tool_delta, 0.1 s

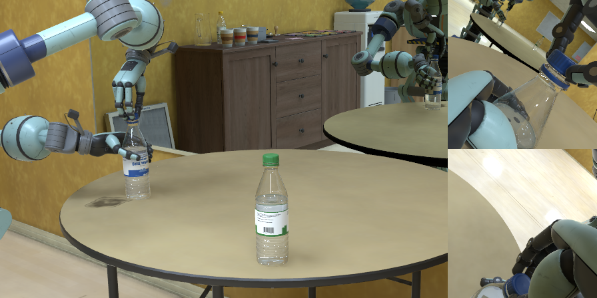R -238 329 1852, 0 100 -1, -43 -1 -90, 23, tips 15 27 124, 24 64 125, 6 66 125, -10 43 56. L -219 431 1842, 81 34 -47, -51 3 -86, 37, tips 15 -20 123, 21 -71 125, 4 -72 125, -12 -78 121. Camera 1294, -1 22 97, 100 3 0

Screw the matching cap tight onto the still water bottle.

R501499502500500538485t503528490i498486496m499485494r500500500 L499499502500500501485t496475495i499515497m500510496r500504499
